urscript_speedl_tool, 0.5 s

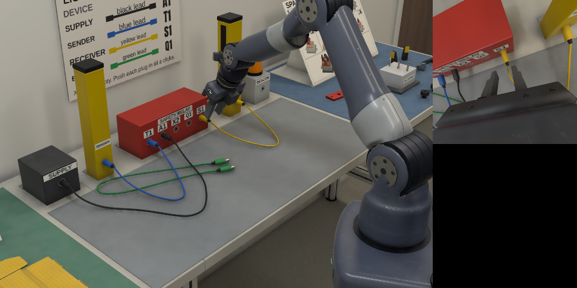R -14 774 1570, -32 89 33, 74 1 68, 31. Base. Camera 1660, 0 49 87, 100 1 0

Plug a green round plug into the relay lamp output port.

speedl(in_tool([-0.054, -0.034, -0.042, -0.31, -0.01, 0.60]), a=5)
rq_move(182)
set_base([0.000, 0.000, 0.000])
